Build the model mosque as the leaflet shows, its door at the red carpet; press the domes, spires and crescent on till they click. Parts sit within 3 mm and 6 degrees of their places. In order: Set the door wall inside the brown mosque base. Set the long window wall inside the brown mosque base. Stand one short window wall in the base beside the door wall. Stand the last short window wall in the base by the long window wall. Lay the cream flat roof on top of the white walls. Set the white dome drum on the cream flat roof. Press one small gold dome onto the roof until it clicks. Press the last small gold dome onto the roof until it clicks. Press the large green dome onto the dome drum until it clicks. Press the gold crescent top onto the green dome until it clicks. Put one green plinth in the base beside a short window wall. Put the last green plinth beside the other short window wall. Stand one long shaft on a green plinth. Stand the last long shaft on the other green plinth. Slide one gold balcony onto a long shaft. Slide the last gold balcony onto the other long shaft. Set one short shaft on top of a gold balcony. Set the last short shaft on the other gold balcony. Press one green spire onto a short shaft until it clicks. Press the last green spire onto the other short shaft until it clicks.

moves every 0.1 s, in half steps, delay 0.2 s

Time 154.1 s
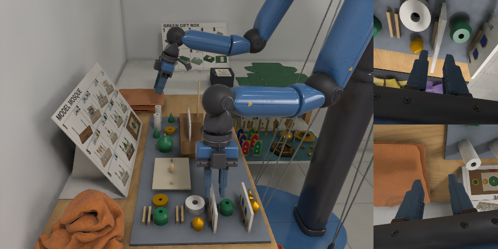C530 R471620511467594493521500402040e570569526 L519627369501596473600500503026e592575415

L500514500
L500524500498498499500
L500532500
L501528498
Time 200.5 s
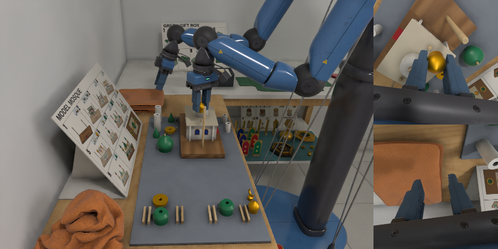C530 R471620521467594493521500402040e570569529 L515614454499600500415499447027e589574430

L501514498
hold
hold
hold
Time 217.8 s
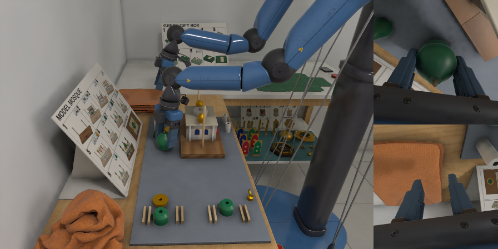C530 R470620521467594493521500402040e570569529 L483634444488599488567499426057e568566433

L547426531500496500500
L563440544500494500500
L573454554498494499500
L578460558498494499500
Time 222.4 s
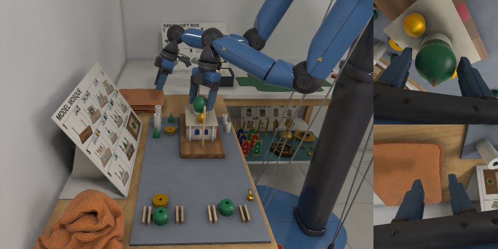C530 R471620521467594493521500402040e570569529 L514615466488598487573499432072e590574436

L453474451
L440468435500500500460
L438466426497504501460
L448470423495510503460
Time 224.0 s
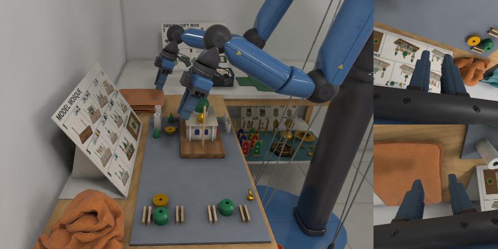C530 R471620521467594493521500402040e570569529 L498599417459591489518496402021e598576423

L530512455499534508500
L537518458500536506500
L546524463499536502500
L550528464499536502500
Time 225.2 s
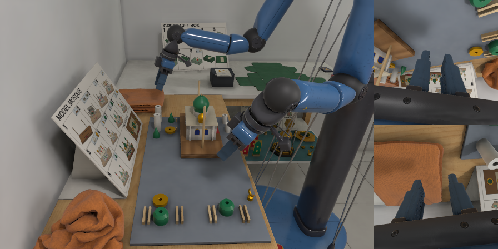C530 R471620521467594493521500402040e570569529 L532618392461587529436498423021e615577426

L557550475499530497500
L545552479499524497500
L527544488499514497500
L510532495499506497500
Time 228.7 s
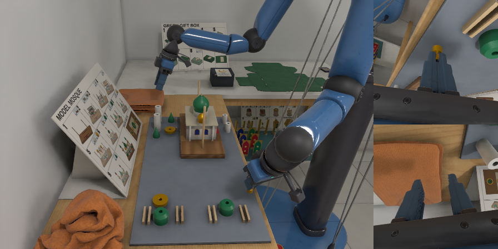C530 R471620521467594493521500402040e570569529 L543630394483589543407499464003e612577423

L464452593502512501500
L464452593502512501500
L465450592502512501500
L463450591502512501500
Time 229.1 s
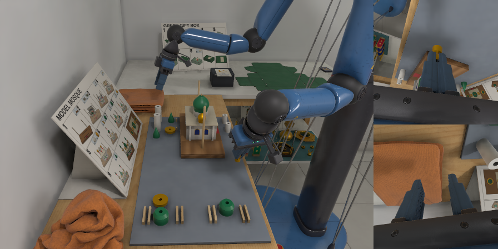C530 R471620521467594493521500402040e570569529 L536619414487589544404499473003e614577425

L460452592503512499500
L460452592503512499500
L463452591502512501500
L463452591502512501500
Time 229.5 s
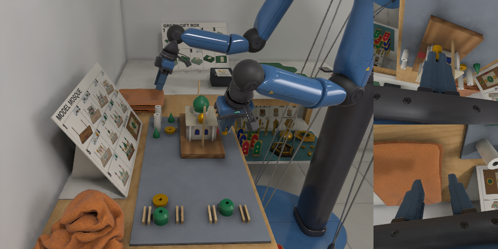C530 R471620521467594493521500402040e570569529 L528609435491589545402500482003e608577423

L462450593502510501500
L465450592502510501500
L466454588502512501500
L469458580502510501500
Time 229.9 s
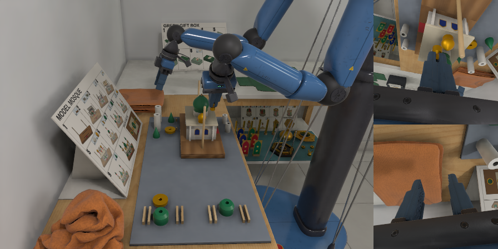C530 R471620521467594493521500402040e570569529 L521599452494589546401499489003e597576424

L476474559502508501500
L484494535
L493512515
L499520504
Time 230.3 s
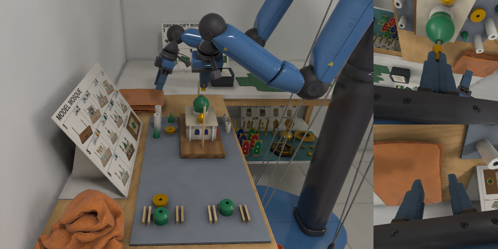C530 R470620521467594493521500402040e570569529 L515593468498589546400499496003e588574427

L502514501
hold
L500500500
hold
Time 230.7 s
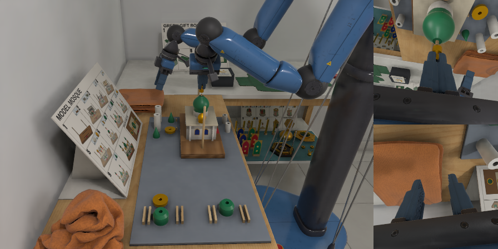C530 R471620521467594493521500402040e570569529 L515596469497588547400499496003e589574427

L500502500
L502506501496502499500
L504510501494502500500
L501512503
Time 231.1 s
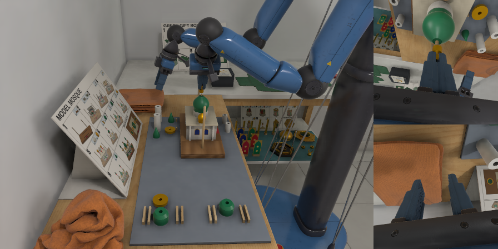C530 R471620521467594493521500402040e570569529 L515596469498589546400499497003e588574428

L499516502498500499500
L500516500
L500516500
hold
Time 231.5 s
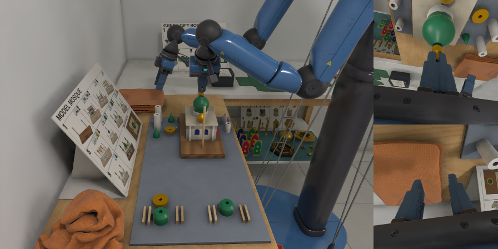C530 R471620521467594493521500402040e570569529 L515599469498590544400500497003e589574428

hold
L500502500
L500496500
L500494500
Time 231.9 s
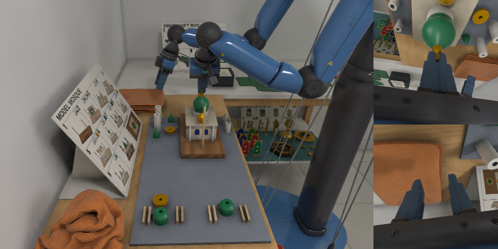C530 R471620521467594493521500402040e570569529 L515600469498590544400499497003e589575428

hold
hold
hold
hold
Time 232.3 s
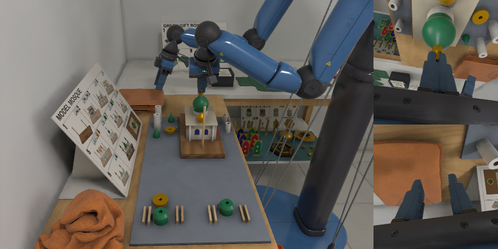C530 R471620521467594493521500402040e570569529 L515599469498590544400500497003e589575428

hold
L501502498
L501506498500500500515
L503504499500500500513
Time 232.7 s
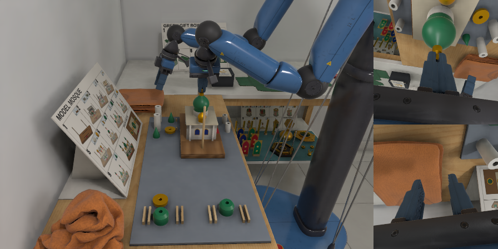C530 R471620521467594493521500402040e570569529 L515599469498590544400499497003e589575428

hold
hold
hold
hold
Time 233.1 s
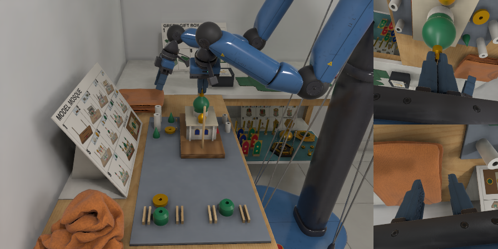C530 R471620521467594493521500402040e570569529 L515600469498590544400499497016e590575428

L499498502
L500492519
L500486538
L499480559
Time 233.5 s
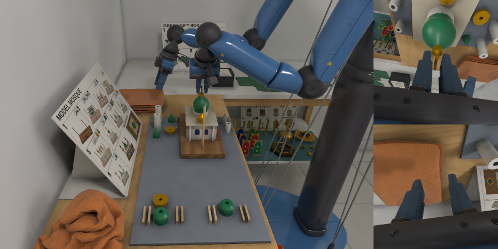C530 R471620521467594493521500402040e570569529 L515599471498590544400499497016e589574428

L496474568500500500540
L493474552500496500500
L492478518502492501500
L486478468506486500500
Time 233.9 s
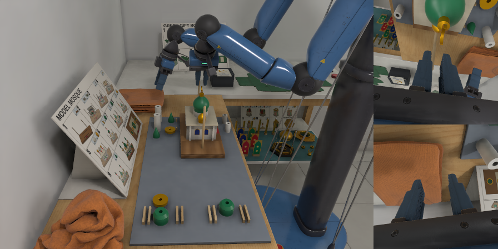C530 R471620521467594493521500402040e570569529 L514595482498590544400499496018e585573433

L481480426508478501500
L478482404508474501500
L476480397508474503500
L476482397508476503500
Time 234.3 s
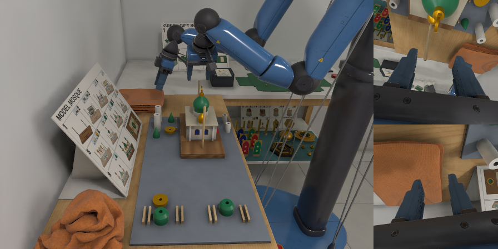C530 R471620521467594493521500402040e570569529 L510590470490588547402500481056e586574428

L474484401508476503500
L474488401508474503500
L475492399506474502500
L476502397505474504500
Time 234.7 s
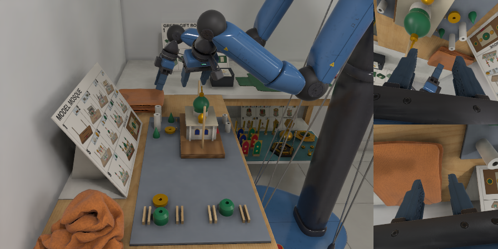C530 R471620521467594493521500402040e570569529 L505586450481585550407499464056e587574422

L475514399507474504500
L476524401507474504500
L476530401505476504500
L476538403505476504500
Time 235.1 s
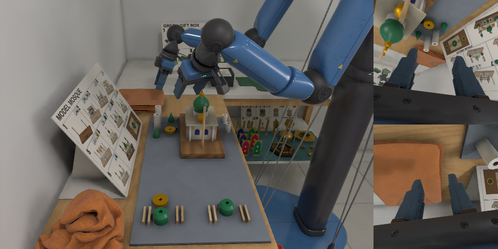C530 R471620521467594493521500402040e570569529 L499588428469581550415500447056e588574416

L476544408504476506500
L478552408503476505500
L478556410503476505500
L478556410503478505500
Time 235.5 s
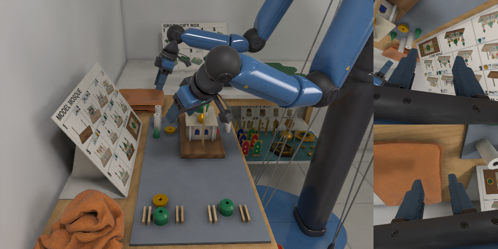C530 R471620521467594493521500402040e570569529 L494598404456577546428500431056e588574412

L478556410503478505500
L478556410503478505500
L479560413503478505500
L478562415502478507500
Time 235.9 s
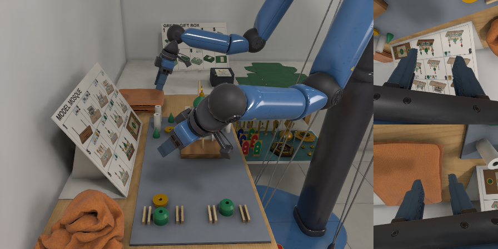C530 R471620521467594493521500402040e570569529 L489611384446574540440500420056e586572405

L482564422503480505500
L488570449501486503500
L494572475499492502500
L498556493
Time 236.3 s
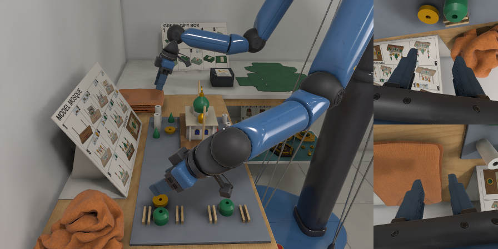C530 R471620521467594493521500402040e570569529 L485623368439571534451500413056e581568398

L500534500
L501514503
L501504503498500499500
hold
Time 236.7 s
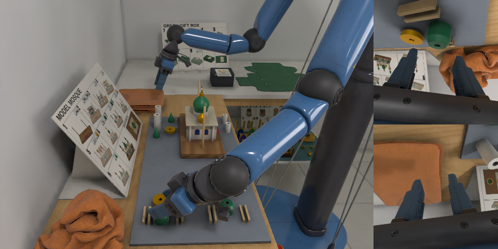C530 R471620521467594493521500402040e570569529 L485634367437571533453500412056e579567396

hold
L500512500
L500524500
L500530500
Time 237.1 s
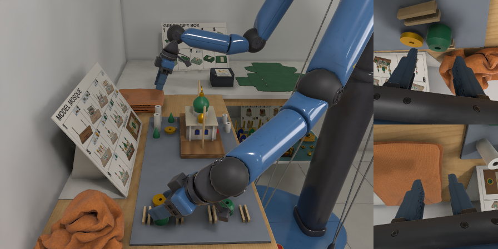C530 R471620521467594493521500402040e570569529 L485635367438571533453499412056e579567396

L501532498
L501526498
L502516501500500500460
L500506500500500500460
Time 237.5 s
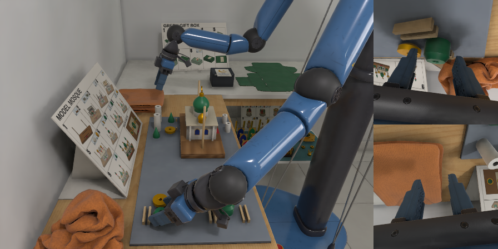C530 R471620521467594493521500402040e570569529 L485642367438571533453499412056e576565393

L500502500500500500460
L500500500
L501500503500500500460
L502500501500500500490
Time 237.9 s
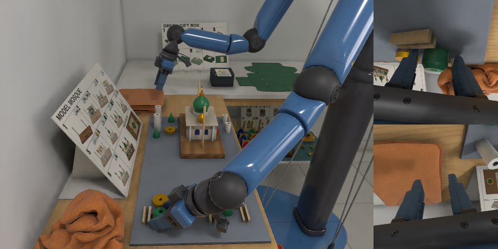C530 R471620521467594493521500402040e570569529 L485643366437571533453499412039e576564393

L500500500500500500490
L500500500500500500490
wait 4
L500480500
L503458505
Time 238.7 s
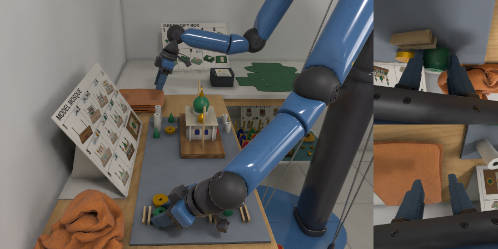C530 R471620521467594493521500402040e570569529 L485643367437571533453499412039e576564393

L511444525500498500500
L520436547500494500500
L528436567500492500500
L532444580502492501500
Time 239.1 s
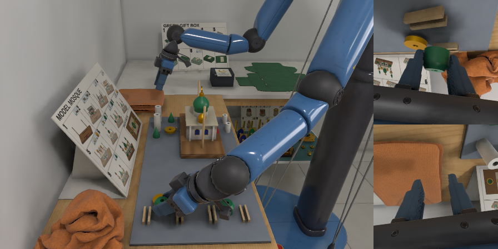C530 R471620521467594493521500402040e570569529 L488630373437572530456499410039e585571402

L534448586501494503500
L534448586501494503500
L533448583502492501500
L533450583502492501500
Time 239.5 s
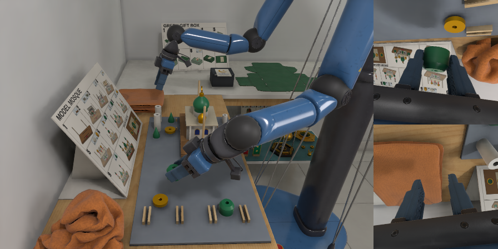C530 R471620521467594493521500402040e570569529 L495618392435571526461499408039e600576416

L534450586502492501500
L534450586502492501500
L534448586500492500500
L535448584500492500500
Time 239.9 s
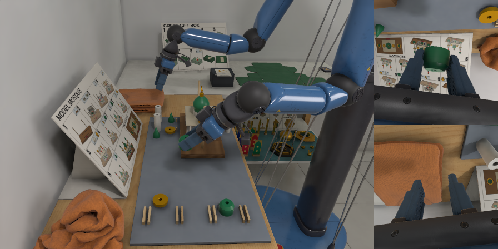C530 R471620521467594493521500402040e570569529 L502608408433571523467499406039e615577425

L535448584502492501500
L533448583502492501500
L531452578500494500500
L529458571500494500500
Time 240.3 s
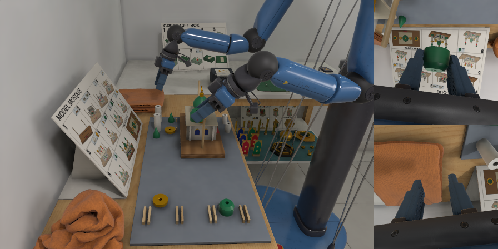C530 R471620521467594493521500402040e570569529 L511595429432571517475499403039e627576425

L522474554502496501500
L514492534502498501500
L507512517
L504522506
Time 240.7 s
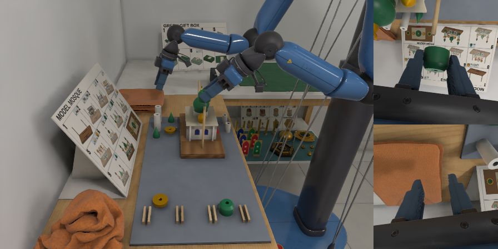C530 R471620521467594493521500402040e570569529 L515591439431571515478499403039e631575421

L502518501
hold
hold
L500510500
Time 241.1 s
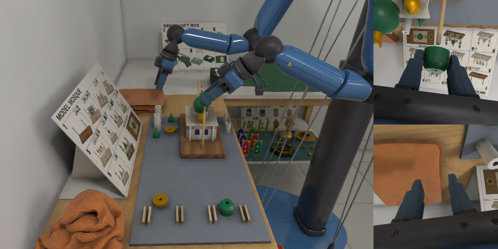C530 R471620521467594493521500402040e570569529 L515594439431571516477499403039e632575421

L500520500
L502522501
L502520501
hold
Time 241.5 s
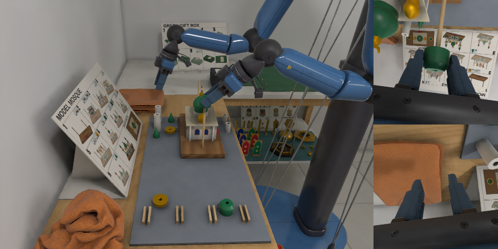C530 R471620521467594493521500402040e570569529 L515598440431571516477499403039e633575421

L500504500
hold
hold
L501514498
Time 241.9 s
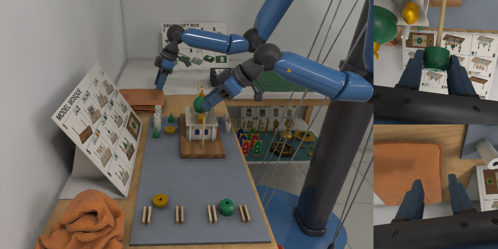C530 R471620521467594493521500402040e570569529 L515599440431571516477499403039e634575421

L501532498
L500546500
L502556501
L502560501
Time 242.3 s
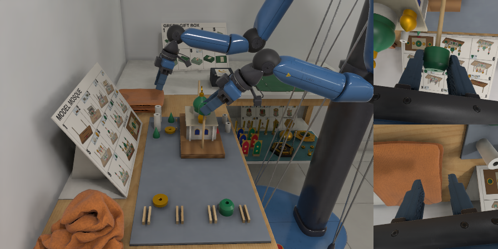C530 R471620521467594493521500402040e570569529 L515607439431571516477499403039e635574421

L500560500
L500560500
L502560501
L502560501
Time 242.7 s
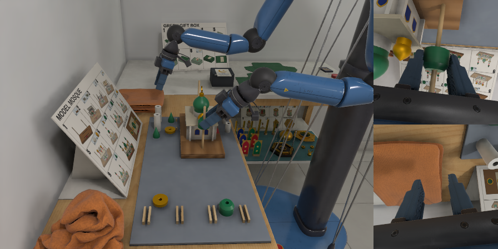C530 R471620521467594493521500402040e570569529 L515621439431571516477500403039e635574420

L500558500
L500554500
L502548501
L502532501
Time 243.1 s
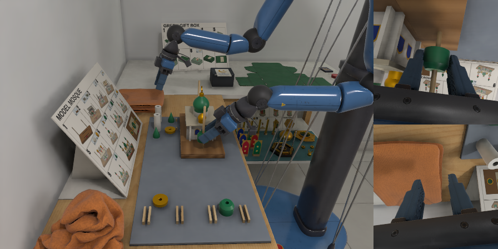C530 R471620521467594493521500402040e570569529 L515634440431571516477499403039e634575421

L502518501500500500514
L502508501500500500513
L500504500
hold
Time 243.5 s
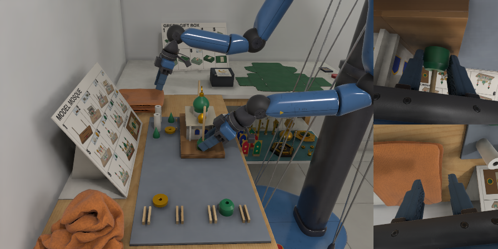C530 R471620521467594493521500402040e570569529 L515638440431571516477499403039e633575421

hold
hold
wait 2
R501498517 L518494496
R500498538 L538486487499500497500
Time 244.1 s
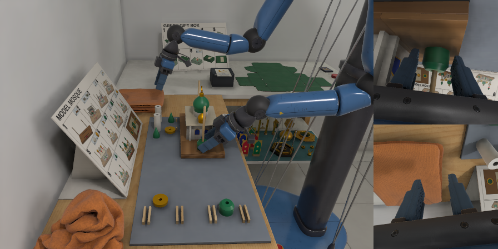C530 R471620521467594493521500402040e570569529 L515638440431571516477499403052e632575421

R498498563 L555478474498500493500
R498498582 L560474461498500487505
R497498583 L541476446495500477500
R497498573 L519480439491500470500
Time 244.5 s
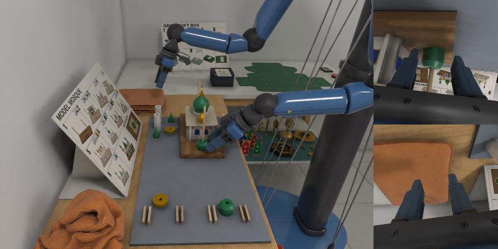C530 R470620531467594493521500402040e570569533 L524634435434574515477500403052e642572422

R495500551 L506484432491500465500
R497502528 L505486428493498466500
R500500513 L505486415493498470500
L505490403493500477500
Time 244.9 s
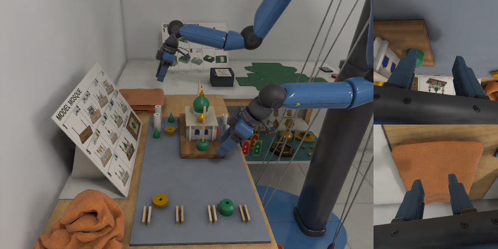C530 R470619545467594493521500402040e568568537 L529630422452587511477500403057e635574427

L503498398
L501506397498500499500
L498512398501500509500
L494518399502498518500
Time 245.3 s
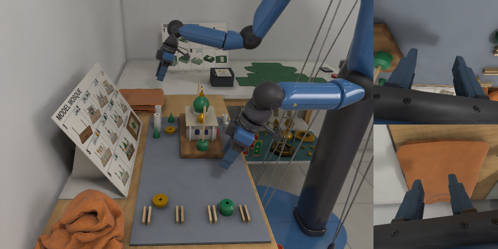C530 R470619546467594493521500402040e569568537 L530629398463592508477500403057e623577429

L493518409503498522500
L496518423504500520500
L498514444503500516500
L496508467501498511500
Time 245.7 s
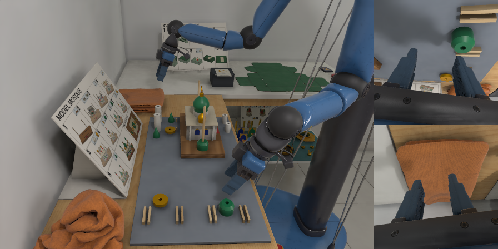C530 R470619546467594493521500402040e569568537 L529632381451587511477500403057e616577427

L497502484
hold
L500500500500500500500
hold
